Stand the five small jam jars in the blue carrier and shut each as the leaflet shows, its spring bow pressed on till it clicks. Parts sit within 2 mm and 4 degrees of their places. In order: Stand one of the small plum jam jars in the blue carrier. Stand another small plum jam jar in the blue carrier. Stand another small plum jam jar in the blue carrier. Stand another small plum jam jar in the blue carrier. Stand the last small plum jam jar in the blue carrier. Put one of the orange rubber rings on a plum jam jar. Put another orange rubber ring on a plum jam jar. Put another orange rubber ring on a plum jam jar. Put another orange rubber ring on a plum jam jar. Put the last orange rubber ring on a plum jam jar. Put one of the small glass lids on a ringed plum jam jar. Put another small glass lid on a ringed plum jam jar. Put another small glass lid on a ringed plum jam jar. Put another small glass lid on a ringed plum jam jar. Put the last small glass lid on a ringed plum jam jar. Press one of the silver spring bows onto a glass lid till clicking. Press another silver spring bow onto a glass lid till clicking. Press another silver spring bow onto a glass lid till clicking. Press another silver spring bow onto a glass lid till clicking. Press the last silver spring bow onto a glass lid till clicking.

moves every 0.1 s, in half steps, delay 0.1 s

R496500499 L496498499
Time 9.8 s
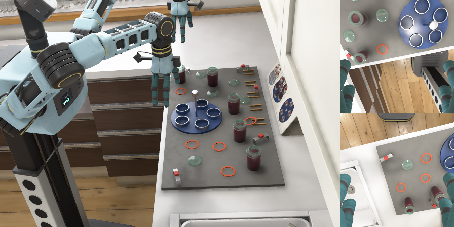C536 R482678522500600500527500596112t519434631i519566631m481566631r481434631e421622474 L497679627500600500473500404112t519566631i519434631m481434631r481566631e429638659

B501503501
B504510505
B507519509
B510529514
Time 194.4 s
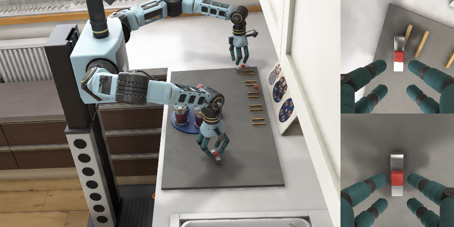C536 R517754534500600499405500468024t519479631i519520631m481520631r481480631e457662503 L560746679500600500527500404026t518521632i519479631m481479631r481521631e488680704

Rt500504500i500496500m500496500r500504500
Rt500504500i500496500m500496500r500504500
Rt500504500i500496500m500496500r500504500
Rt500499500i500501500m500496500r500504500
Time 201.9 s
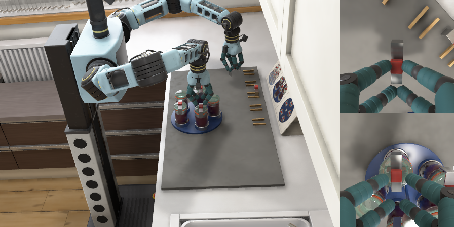C536 R509729580500600500400500506025t519479631i519520631m481514629r481486629e467655516 L547737646500600500566500425011t518513631i519485631m481493629r481507629e490673696

R483482394t500484500i500517500m500522501r500478501 L450460393500456500500
R481492385t500487500 L451462396499456502500
R482498383i500508500m500509500 L451462396499458502500
R481500385m500504500r500496500 L451466398498458501500
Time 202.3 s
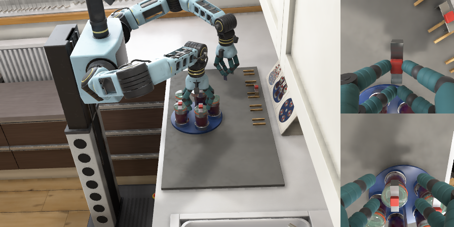C536 R507725564501600501400500507054t519464631i519534631m481534631r481466631e458658505 L539731629501600501582500442011t518513631i519485631m481493629r481507629e491668688

R481500385 L451466396498458499500
R482500391 L451470396498458499500
R481502400 L450476395500458500500
R485500417 L452486400498458499500
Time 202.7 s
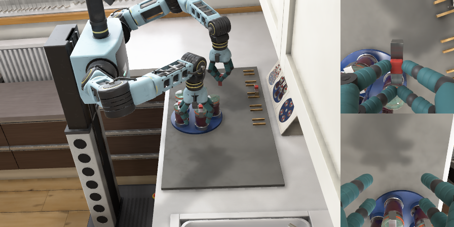C536 R504725542501600502400500506059t519462631i519538631m481538631r481462631e442667493 L530725608500600501595500468011t518513631i519485631m481493629r481507629e492664672

R490500437 L456498409498462499500
R493500465 L465512430498470499500
L476520452498478499500
L486516475498486499500
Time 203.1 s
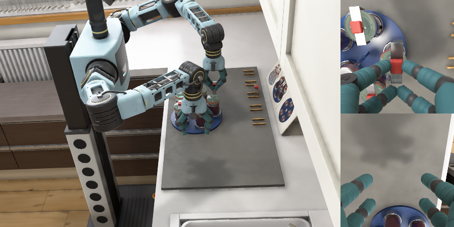C536 R502726531500600501400500506060t519462631i519538631m481538631r481462631e437671490 L523725592500600501599500490011t518513631i519485631m481493629r481507629e491664661

hold
hold
hold
R498498501 L499504504
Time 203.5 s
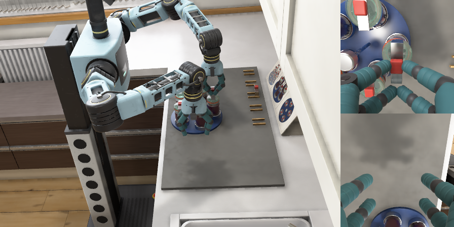C536 R502726531500600500400500506060t519462631i519538631m481538631r481462631e437671490 L522727590500600500600500494011t518513631i519485631m481493629r481507629e491665660

L501512504
L501522504
L499528504
L498530501
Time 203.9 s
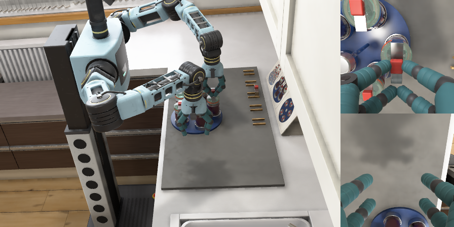C536 R502726531500600500400500506060t519462631i519538631m481538631r481462631e437671490 L523729590500600500600500494011t518513631i519485631m481493629r481507629e491666660

L498528501
L498524501
L497520503
L497512503
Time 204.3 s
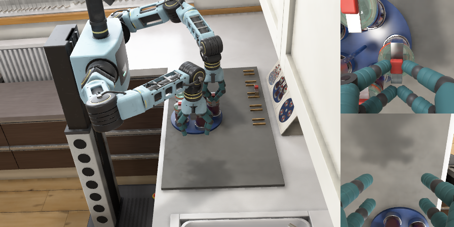C536 R502726531500600500400500506060t519462631i519538631m481538631r481462631e437671490 L523734590500600500600500494011t518513631i519485631m481493629r481507629e492668660

L497504503
L498494501
L498484501
L499484502
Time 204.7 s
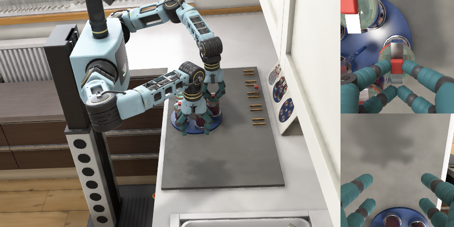C536 R502726531500600500400500506060t519462631i519538631m481538631r481462631e437671490 L523734590500600500600500494011t518513631i519486631m481493629r481507629e492668660

hold
L497492503
hold
hold
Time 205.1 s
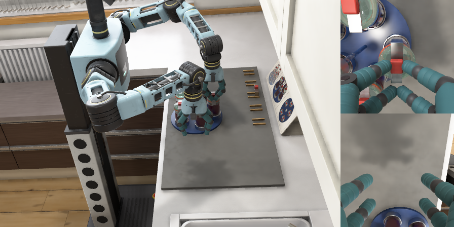C536 R502726531500600500400500506060t519462631i519538631m481538631r481462631e437671490 L523733590500600500600500494011t518513631i519486631m481493629r481507629e492668660

hold
L498506501
L497512503
L497510503
Lt500495499i500509497
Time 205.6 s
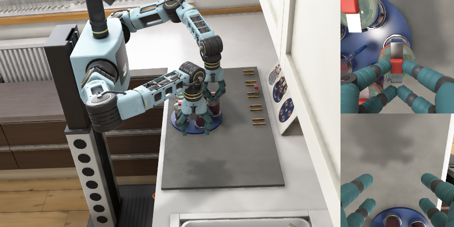C536 R502726531500600500400500506060t519462631i519538631m481538631r481462631e437671490 L523734590500600500600500494011t518513631i519486631m481493629r481507629e492668660

Lt500498500i500503499m500501500r500499500
Lt500501500i500499500m500499500r500501500
Lt500503499i500497500m500497500r500503500
Lt500505499i500495500m500495500r500505500
Lt500507499i500493499m500490501r500510501
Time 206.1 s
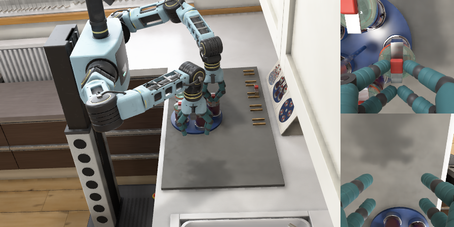C536 R502726531500600500400500506060t519462631i519538631m481538631r481462631e437671490 L523734590500600500600500494015t518515631i519484631m481492629r481508629e492668660

Lt500505500i500496500m500490502r500510502
Lm500492502r500508502
L498496501r500505501
L498482501
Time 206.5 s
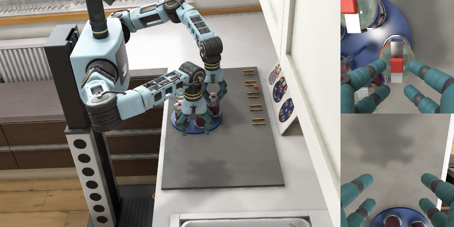C536 R502726531500600500400500506060t519462631i519538631m481538631r481462631e437671490 L523734590500600500600500494027t518521631i519478631m481481631r481519631e492668660

L498464506m500498500
L500446525
L499438549t500506500i500494500m500493500r500507500e495464540
Re504506499 L503442575t500517500i500484500m500483500r500518500e495462565
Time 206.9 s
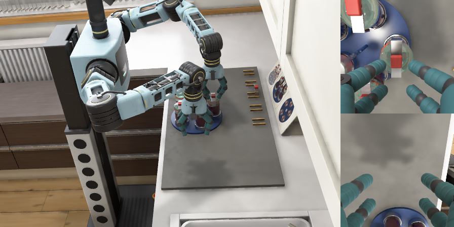C536 R502726531500600501400500506060t519462631i519538631m481538631r481462631e437671490 L523728592501600500600499494027t518522631i519478631m481479631r481521631e491664664

L504450594m500484500
L504458607r500511500
L503464611501500502500
L505468611
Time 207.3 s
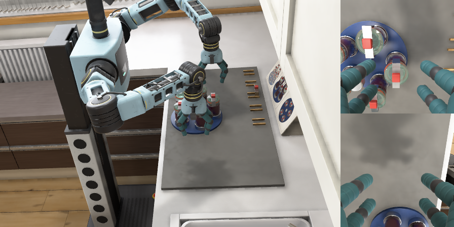C536 R502726531500600501400500506060t519462631i519538631m481538631r481462631e437672490 L524719608501600499600499494058t518538631i519464631m481463631r481537631e489659680

L505472611
L504474607i500499500
L502480600
L502486583
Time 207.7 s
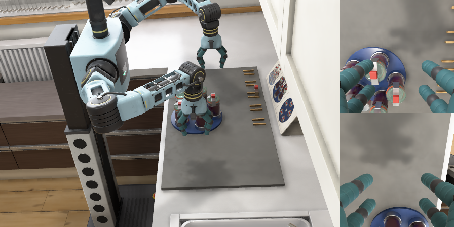C536 R502726531500600501400500506060t519462631i519538631m481538631r481462631e437672490 L525715627501600499600499494059t518538631i519463631m481462631r481538631e485658695

L501490565
L500496537
L499498518
hold
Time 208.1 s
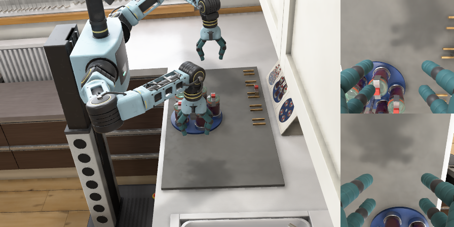C536 R502726531500600500400500506060t519462631i519538631m481538631r481462631e437672490 L525713636500600500600500494059t518538631i519462631m481462631r481538631e483659701

hold
hold
B500499499
B500493489
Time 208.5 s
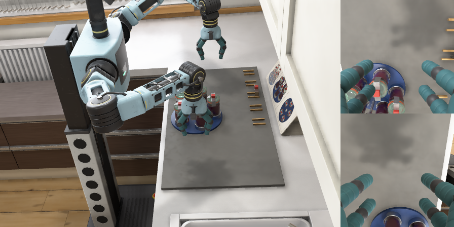C536 R502726531500600500400500506060t519462631i519538631m481538631r481462631e437672490 L525713637500600500600500494059t518538631i519462631m481462631r481538631e483659701

B500484472
B500475457
B500471451
B501474457
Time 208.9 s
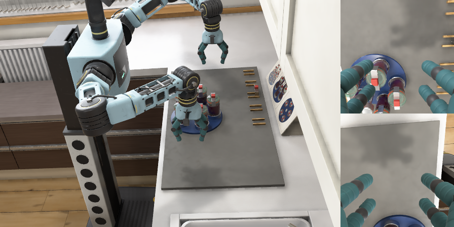C536 R496725520500600500401500514060t519462631i519538631m481538631r481462631e428672482 L527713624500600499599500487059t518538631i519462631m481462631r481538631e489659689

B501484473
hold
hold
hold
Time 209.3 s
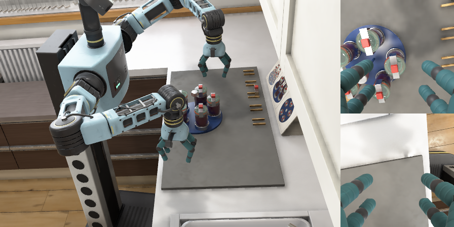C536 R486726502500600501403500522060t519462631i519538631m481538631r481462631e417672473 L526713603500600501598500478059t518538631i519462631m481462631r481538631e494659675

hold
hold
hold
hold
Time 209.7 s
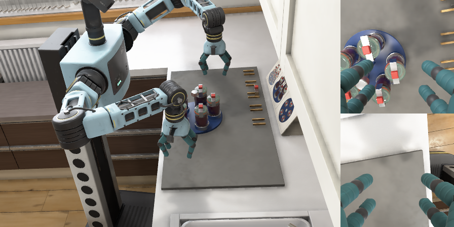C536 R487726504500600500402500522060t519462631i519538631m481538631r481462631e416672473 L526713605500600500598500479059t518538631i519462631m481462631r481538631e494659674

hold
hold
hold
hold
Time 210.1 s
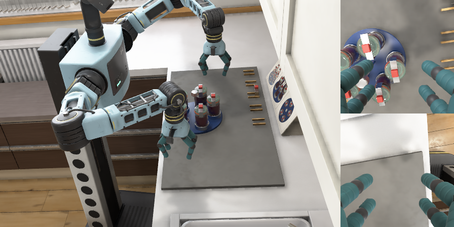C536 R487726504500600500402500522060t519462631i519538631m481538631r481462631e416672473 L526713605500600500598500479059t518538631i519462631m481462631r481538631e494659674

hold
L511510511t500489500i500511500m500511500r500489500
L531522525500498500500t500488500i500512500m500512500r500488500
L553536541500496500500t500488500i500512500m500512500r500488500
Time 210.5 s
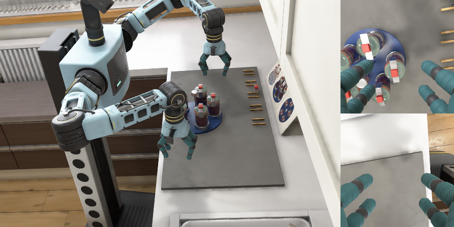C536 R487726503500600500402500522060t519462631i519538631m481538631r481462631e416672473 L527713605500600500598500479055t518536631i519464631m481464631r481536631e494659675

L570548554t500499500i500503500m500502500r500498500
L585556562500494500500t500495499i500508498m500507498r500493498
L589560568t500495500i500505500m500505500r500495500
L593562569499494498500t500496500
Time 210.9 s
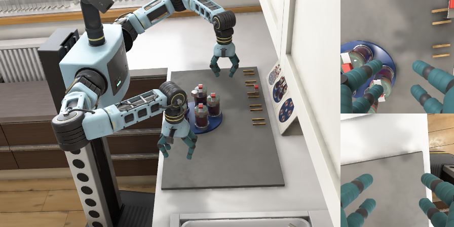C536 R487726504500600500402500522060t519462631i519538631m481538631r481462631e416672473 L540723614499600500598501481032t518524631i519476631m481476630r481524630e497666677

L593564571499494498500i500502500m500502500r500498500
L595564569501494496500t500496499i500508498m500507498r500492498
L593564569501494496500t500499500i500503500m500502500r500497500
L588562565501494496500t500496499i500507498m500506498r500494498
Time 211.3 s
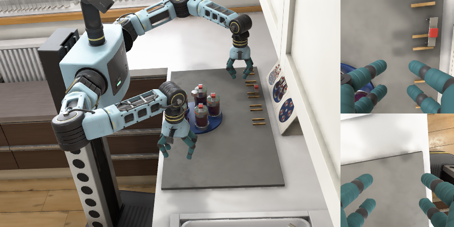C536 R487726504500600500402500522060t519462631i519538631m481538631r481462631e416672473 L555732625499600500599501484024t518521631i519480631m481480630r481520630e498671676

L579558559t500501501i500496501m500497501r500503501
L564550546501496496500r500504501
L546538535
L525522521
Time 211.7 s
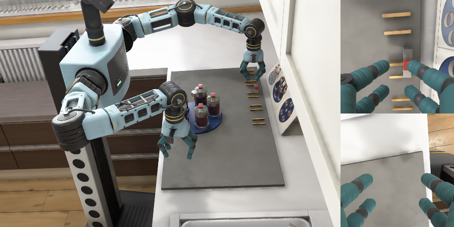C536 R487726504500600500402500522060t519462631i519538631m481538631r481462631e416672473 L570743635499600500599501487022t518520631i519481631m481481630r481519630e502679669

L510510509
L501502502
hold
hold
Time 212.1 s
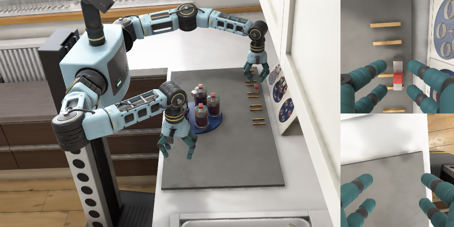C536 R487726504500600500402500522060t519462631i519538631m481538631r481462631e416672473 L573746638500600500599500488025t518521631i519479631m481479631r481521631e502682667

hold
hold
L498518499
L498534499
L498542499
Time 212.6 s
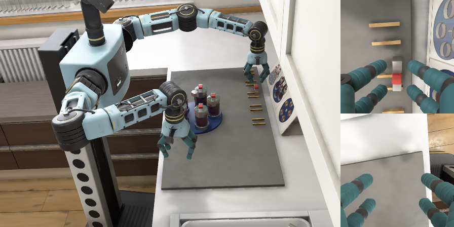C536 R487726504500600500402500522060t519462631i519538631m481538631r481462631e416672473 L574749637500600500599500488025t518521631i519479631m481479631r481521631e503683666

L498534501
L498520501
hold
hold
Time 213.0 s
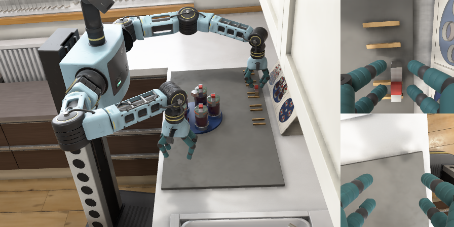C536 R487726504500600500402500522060t519462631i519538631m481538631r481462631e416672473 L574753637500600500599500488025t518521631i519479631m481479631r481521631e503686665

hold
Lt500495500i500505500m500504500r500495500
hold
Lt500495500i500505500m500504500
Lt500495500i500505500m500504500r500495500
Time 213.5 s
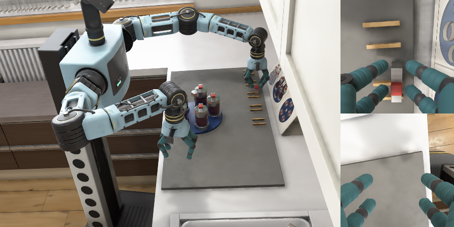C536 R487726504500600500402500522060t519462631i519538631m481538631r481462631e416672473 L574753637500600500599500488019t518517631i519482631m481481631r481518631e503686665

Lt500495500i500505500m500504500
Lt500496500i500505500m500504500r500495500
Lt500499499i500502499m500501499r500498499
Lt500497498i500505497m500506497r500494497
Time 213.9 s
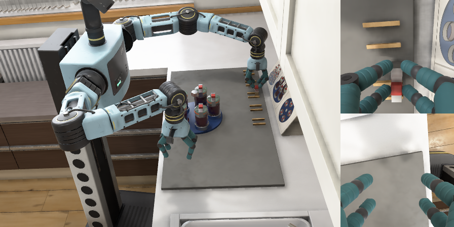C536 R487726504500600500402500522060t519462631i519538631m481538631r481462631e416672473 L574753637500600500599500488007t518511631i519488631m481484631r481514631e503686665

Lt500495497i500508496m500510496r500491496
hold
Lm500509497
Li500502499
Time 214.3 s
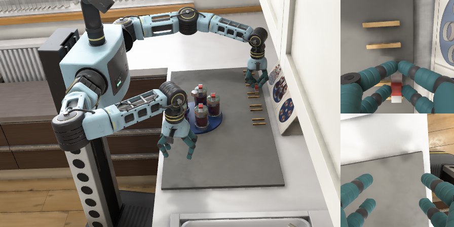C536 R487726504500600500402500522060t519462631i519538631m481538631r481462631e416672473 L574753637500600500599500488000t518508629i519494628m481485630r481513630e503686665

Lt500499500
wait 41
L496488501
L496472501
L484450498498498501500
L465430493
L438418483500498500500e481438555
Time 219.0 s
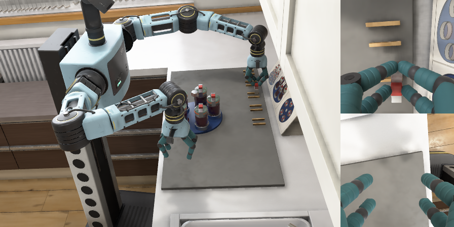C536 R487726504500600500402500522060t519462631i519538631m481538631r481462631e416672473 L573750637500600500599500488000t518508629i519494628m481485630r481513630e502683667

L413420477500498500500
L394428471
L384438469499498502500
L381448466499496504500
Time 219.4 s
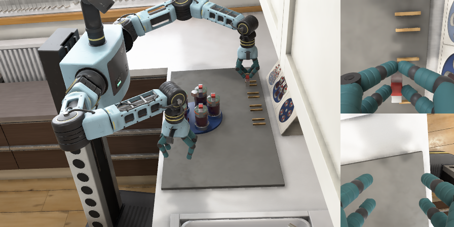C536 R487726504500600500402500522060t519462631i519538631m481538631r481462631e416672473 L560736633501600500599499489000t518507629i519494628m481485630r481513630e498673679

L379454463
L377460463
L376464462501498502500
L373470464
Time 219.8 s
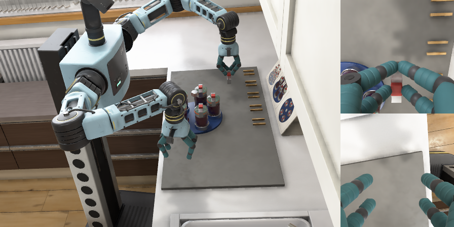C536 R487726504500600500402500522060t519462631i519538631m481538631r481462631e416672473 L537727626501600500600499491000t518507629i519494628m481485630r481513630e491666689

L371476463499498504500e482474512
L371480463499496504500e486476507
L372486461
L376494462
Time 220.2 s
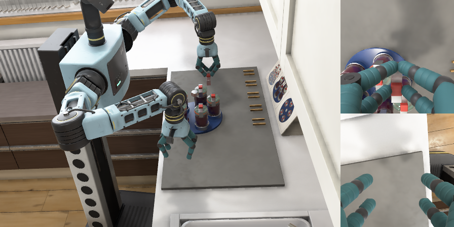C536 R487726504500600500402500522060t519462631i519538631m481538631r481462631e416672473 L518723620501600500600499493000t518507629i519494628m481485630r481513630e489663691

L381504464499498504500
L398516470
L423524479499498502500
L450524486
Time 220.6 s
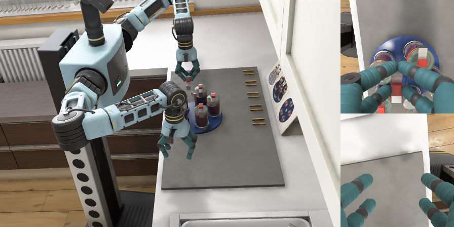C536 R487726504500600500402500522060t519462631i519538631m481538631r481462631e416672473 L497723613501600500600499494000t518507629i519494628m481485630r481513630e488660689

hold
L490506499
L496500501499500502500
hold
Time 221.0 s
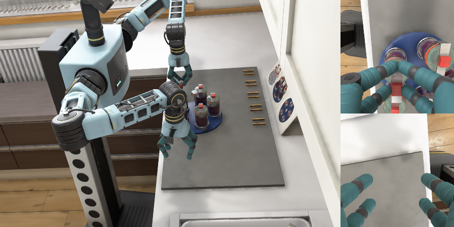C536 R487726504500600500402500522060t519462631i519538631m481538631r481462631e416672473 L491726611501600500600499495000t518507629i519494628m481485630r481513630e489660687

hold
hold
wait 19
L499506504
L498514506500502500500
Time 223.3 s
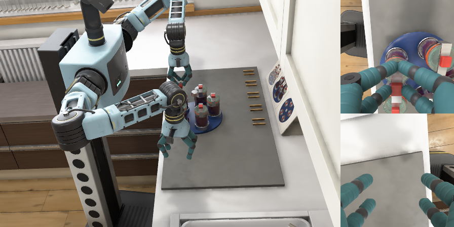C536 R487726504500600500402500522060t519462631i519538631m481538631r481462631e416672473 L491726611500600500600500495000t518507629i519494628m481485630r481513630e490660687

L498524506
L497530505
L497532503e505506495
L498530501
